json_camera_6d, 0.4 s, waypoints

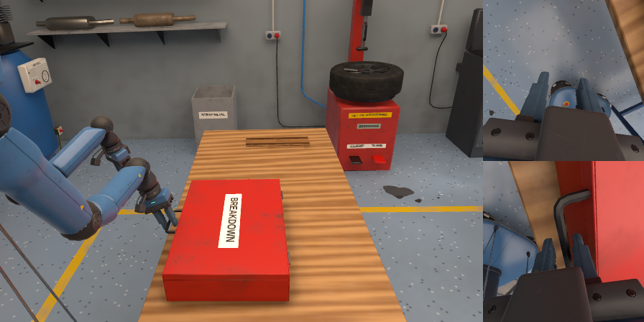R -242 211 1253, 37 83 41, 93 -32 -19, 26. L -437 53 1411, 20 78 60, 75 27 -61, 40. Base. Camera 834, -4 -89 -45
{"right": {"position": [-0.242, 0.211, 1.253], "rotation": [0.030, -0.453, 0.891, 0.927, -0.322, -0.195], "gripper": 0.026}, "left": {"position": [-0.437, 0.053, 1.411], "rotation": [0.633, -0.569, 0.524, 0.747, 0.273, -0.606], "gripper": 0.040}, "base": [0.000, 0.000, 0.000]}

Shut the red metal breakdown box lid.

{"right": {"position": [-0.260, 0.182, 1.234], "rotation": [0.030, -0.453, 0.891, 0.927, -0.321, -0.195], "gripper": 0.026}, "left": {"position": [-0.437, 0.053, 1.411], "rotation": [0.633, -0.569, 0.524, 0.747, 0.273, -0.606], "gripper": 0.040}, "base": [0.000, 0.000, 0.000]}
